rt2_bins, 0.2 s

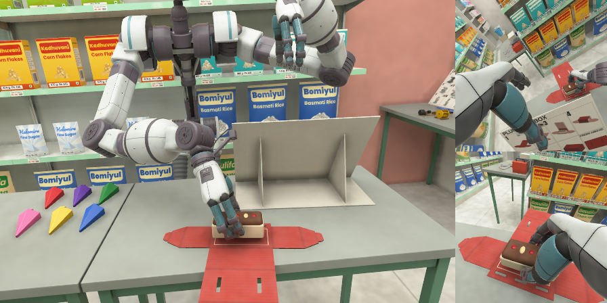R 792 148 49, 5 40 -91, 99 -13 0, 51, tips 21 21 153, 30 92 155, 6 93 154. L 602 321 434, 0 0 -100, -100 0 0, 119, tips 21 13 152, 30 -130 154, 6 -130 154. Base. Camera 1401 107 463, -94 4 -34, 7 100 -6

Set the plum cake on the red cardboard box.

0 129 131 127 129 128 126 177 128 128 128 128 128 128 128 128 128 128 128 128 128 128 128 0 128 128 128 128 128 128 128 128 128 128 128 128
